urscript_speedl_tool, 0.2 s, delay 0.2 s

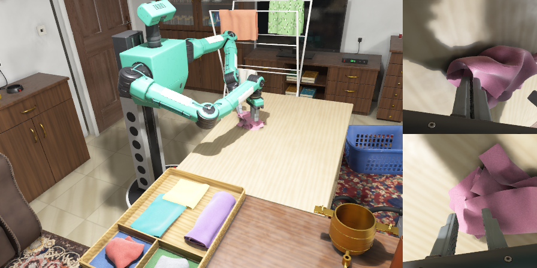R 239 826 1557, 0 100 -1, -36 1 93, 32. L 174 857 1698, 20 84 -51, 57 -52 -64, 2. Base. Camera 1668, -3 51 86, 100 7 0

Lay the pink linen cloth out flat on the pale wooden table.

speedl(in_tool([0.003, 0.002, 0.003, 0.00, 0.00, 0.00]), a=5) # right
rq_move(180) # right
speedl(in_tool([0.000, 0.000, 0.000, 0.00, 0.00, 0.00]), a=5) # left
rq_move(255) # left
set_base([0.000, 0.000, 0.00])
